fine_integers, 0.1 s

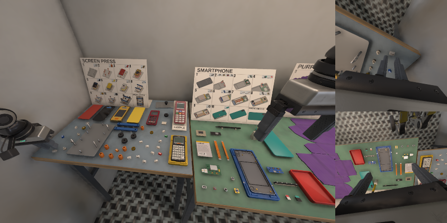R 289 -277 250, 0 0 -100, 0 100 0, 110. L 436 490 35, 24 3 -97, -13 99 0, 19. Base. Camera 127 -3 443, 80 -3 -60, -3 -100 0
28897,-27704,24980,9,-31410,-9,11000,43623,49040,3478,-1818,28899,229,1929,0,0,0

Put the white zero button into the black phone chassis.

28897,-27691,25003,7,-31410,-10,11000,43639,49044,2895,-1821,28884,229,1929,-2,-4,-1
